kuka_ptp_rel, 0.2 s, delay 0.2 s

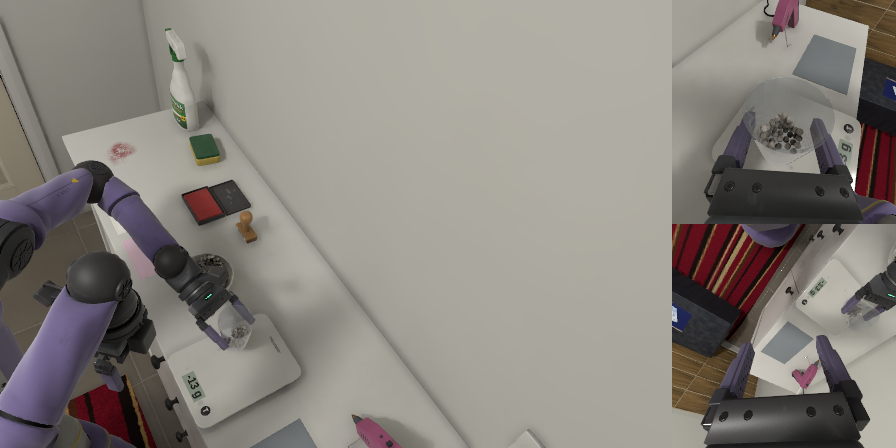R joints 114 3 -71 80 -75 112 -97, 324 52 307, 0 0 -100, 0 100 0, 68. L joints -3 76 -17 117 33 -12 -147, 402 240 99, 82 -37 -43, -42 -91 -2, 60. Torso joints 330. Camera 595 -231 971, -6 67 -74, 97 20 11

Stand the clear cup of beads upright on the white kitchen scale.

L: PTP_REL {A1 -1.93, A2 16.85, A3 -6.32, A4 -0.84, A5 2.79, A6 12.68, A7 4.00}
L: GRIP(50.4)
